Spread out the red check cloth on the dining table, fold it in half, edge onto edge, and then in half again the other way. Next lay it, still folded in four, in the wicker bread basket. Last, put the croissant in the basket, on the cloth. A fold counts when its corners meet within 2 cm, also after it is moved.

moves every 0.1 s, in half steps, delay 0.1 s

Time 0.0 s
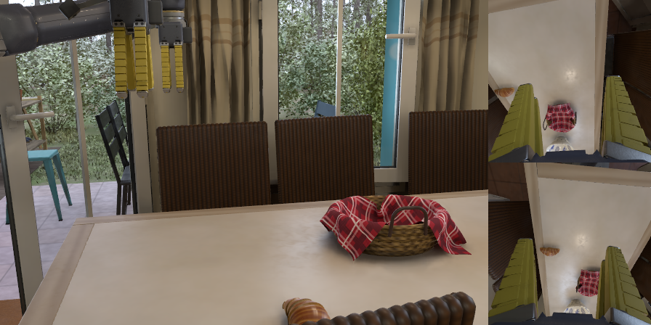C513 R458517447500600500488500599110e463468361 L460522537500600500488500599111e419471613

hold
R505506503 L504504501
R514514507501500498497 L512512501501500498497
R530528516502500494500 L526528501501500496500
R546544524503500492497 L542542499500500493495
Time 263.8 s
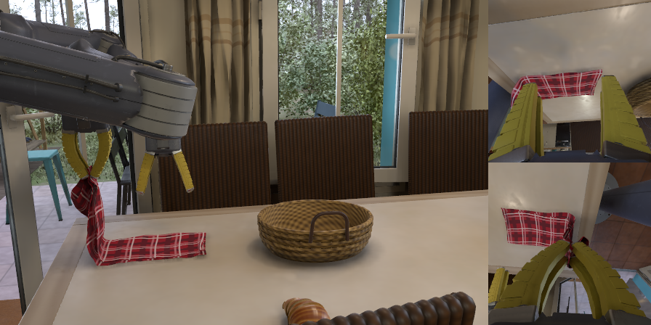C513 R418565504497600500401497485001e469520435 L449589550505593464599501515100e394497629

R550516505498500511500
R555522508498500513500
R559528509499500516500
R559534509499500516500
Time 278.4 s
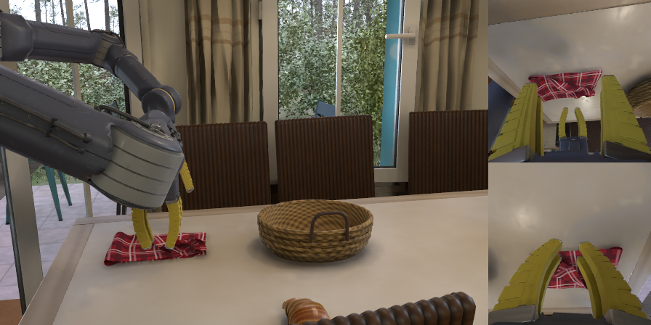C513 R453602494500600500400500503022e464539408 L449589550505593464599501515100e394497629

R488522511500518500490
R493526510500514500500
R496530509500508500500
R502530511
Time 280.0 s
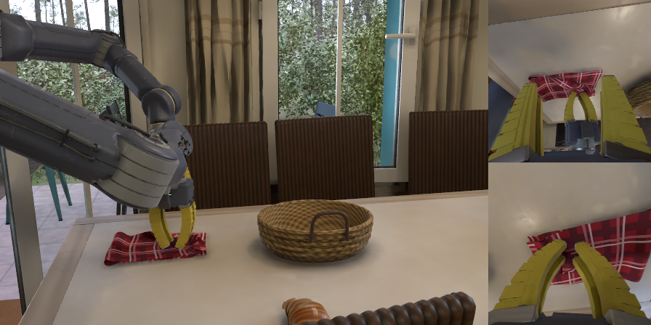C513 R459609513500600500401500514014e461543426 L449589550505593464599501515100e394497629

R516492537
R516492537
R516492537
R516486537
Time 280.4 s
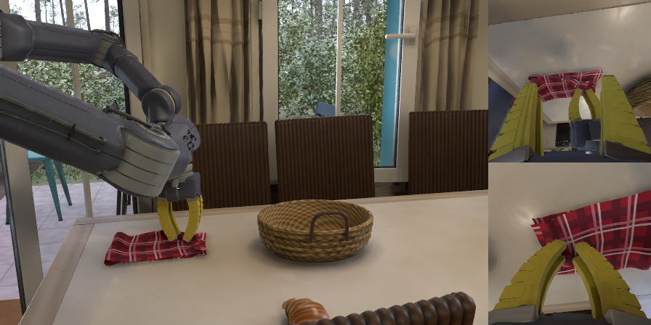C513 R463607521499600500401500514014e460541436 L449589550505593464599501515100e394497629

R517480536
R517470528
R514462519501498498512
R512450501501492498500
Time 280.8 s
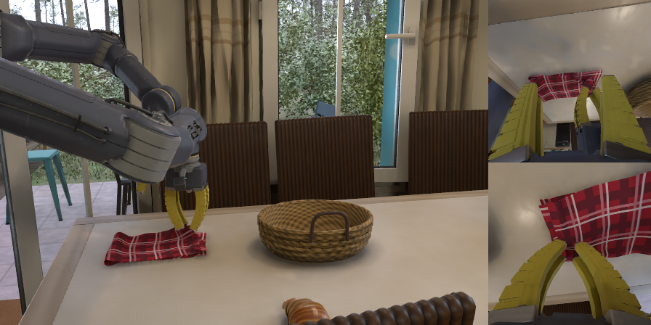C513 R466601527500600500401500513014e460536441 L449589550505593464599501515100e394497629

R513442485500488500531
R513450463500486500500
R509464451500484500540
R508486435499484502540
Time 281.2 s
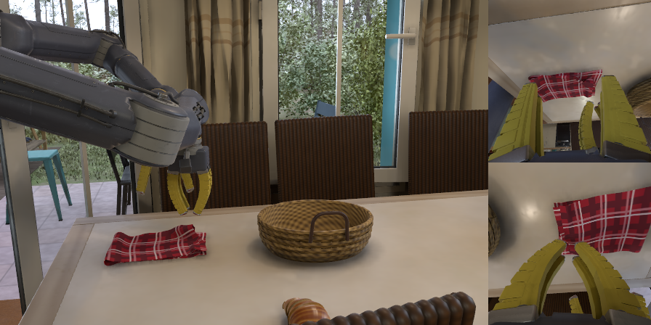C513 R468592523501600500400501505014e464530438 L449589550505593463599501515100e394497629

R506498427499484502540
R505506424499484502540
R506504427500484500540
R505502443500488500540
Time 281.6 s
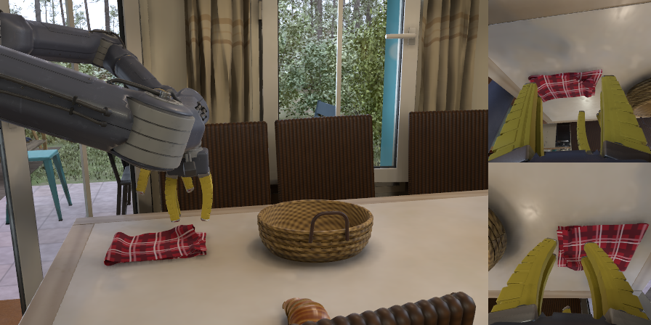C513 R470591506500600500400500492055e468528420 L449589550505593463599501515100e394497630

R502502461499492502540
R501502481499496502536
hold
R501500498
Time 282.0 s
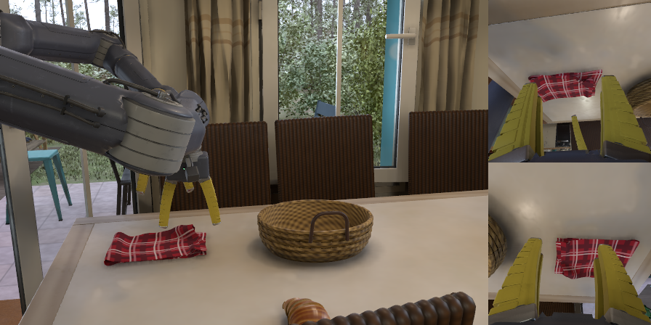C513 R470592501500600500401500488097e469528415 L449589550505593463599501515100e394497630

hold
hold
hold
R498504506500500500491
R497510512500500500473
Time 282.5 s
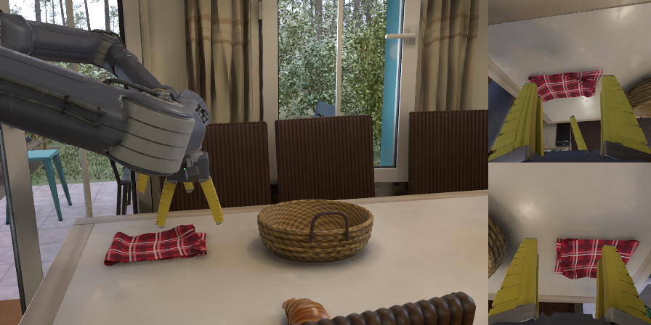C513 R470592501500600500401500488100e469528414 L449589550505593464599501515100e394497629

R495516521
R494518527500500500460
R492520530500500500460
R493520532500500500460
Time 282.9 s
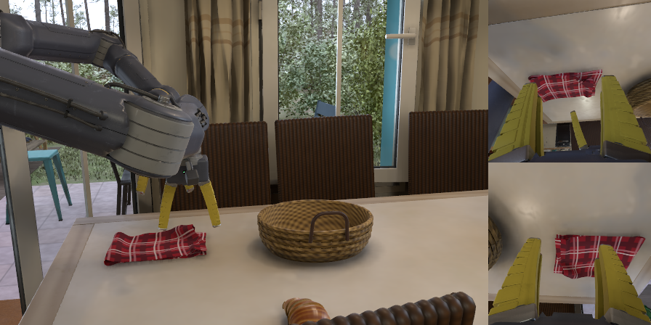C513 R469595506500600500401500488080e468530420 L449589550505593464599501515100e394497629

R493520532500498500460
R494520530501500498460
R493520529501500498468
R493522529500500500469
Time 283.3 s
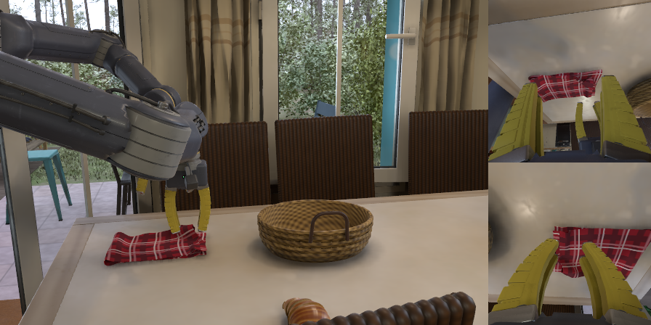C513 R468600512500600500401500488026e466533426 L449589550505593464599501515100e394497629

R493522532
R494522530500500500494
R496528524501500498500
R497534519
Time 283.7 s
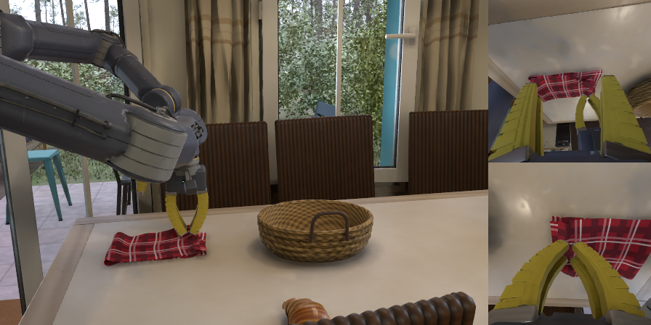C513 R467605518500600500401500488005e463536433 L449589550505593464599501515100e394497629

R497532519
R500526522
R500516524
R499508526
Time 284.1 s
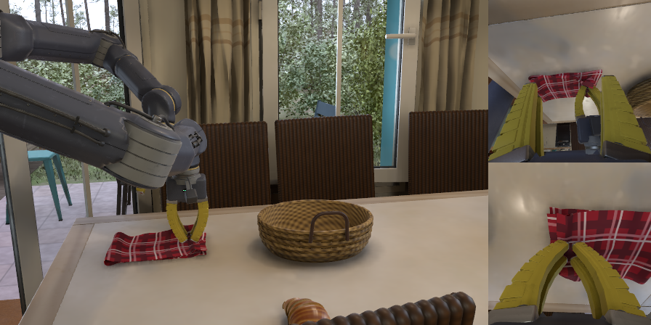C513 R466610522500600500401500488005e461539436 L449589550505593464599501515100e394497629

R502500530
R503500528
R504500529
R504502529
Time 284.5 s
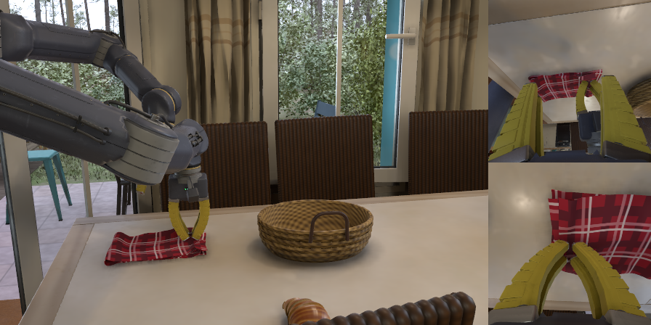C513 R467610528500600500401500488005e458538444 L449589550505593464599501515100e394497629

R504500529
R504500527
R504500522
R504502515e498490518
